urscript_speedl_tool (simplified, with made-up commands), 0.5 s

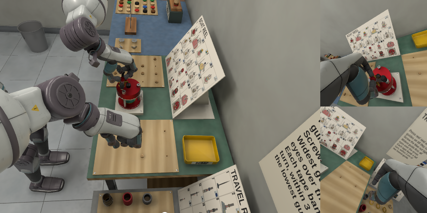R -62 539 285, 0 100 0, 100 0 6, 11, tips 22 36 153, 23 80 155, 9 55 92. L -107 586 596, 0 100 0, -84 -1 -55, 2, tips 24 -42 132, 27 -74 135, 9 -54 89. Base. Camera 728, 6 78 62, 100 -8 0

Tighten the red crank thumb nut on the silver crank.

right: speedl(in_tool([0.000, 0.000, 0.000, 0.00, 0.00, 0.00]), a=5)
right: rq_move(231)
right: set_thumb([0.000, 0.000, 0.000])
right: set_index([0.000, 0.000, 0.000])
right: set_middle([0.000, 0.000, 0.000])
left: speedl(in_tool([0.006, -0.007, 0.000, 0.00, -0.01, 1.63]), a=5)
left: rq_move(255)
left: set_thumb([0.000, 0.013, 0.008])
left: set_index([-0.001, -0.011, 0.009])
left: set_middle([0.000, 0.000, -0.013])
set_base([0.000, 0.000, 0.000])
